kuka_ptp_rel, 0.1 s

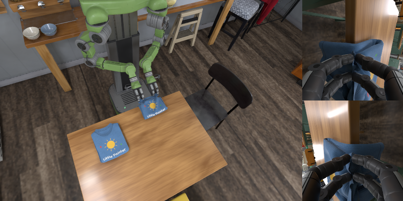R joints -51 -53 43 104 -24 -74 -99, 397 -56 24, 80 0 -59, -59 0 -80, 0, tips 19 -10 145, 18 6 143, -18 8 144, -18 -8 144. L joints -48 -52 38 110 -23 -72 -103, 397 73 25, 81 0 -59, 59 0 81, 0, tips 18 10 145, 18 -5 142, -18 -6 144, -18 4 143. Torso joints 630. Base. Camera 1025 -347 1205, -43 27 -86, 43 90 6

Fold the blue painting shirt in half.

R: PTP_REL {A1 0.00, A2 -0.48, A3 0.75, A4 0.83, A5 0.71, A6 -0.98, A7 -0.51}
L: PTP_REL {A1 0.33, A2 -0.38, A3 0.65, A4 0.69, A5 0.72, A6 -0.61, A7 -0.81}
L: GRIP(0.1)
